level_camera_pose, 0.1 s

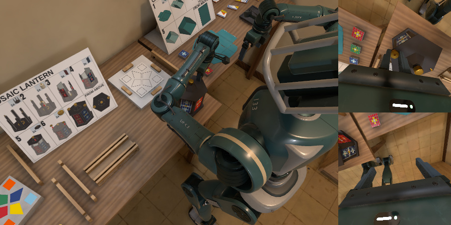R 400 806 804, 0 100 0, 74 0 67, 110. L 191 889 721, 1 100 1, -48 1 -88, 21. Base. Camera 1039, 5 86 51, 100 -6 0
R600702451500600500574500567110 L548722430501600501452501412021 B500500500

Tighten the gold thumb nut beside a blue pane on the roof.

L548722430501600501454501411015
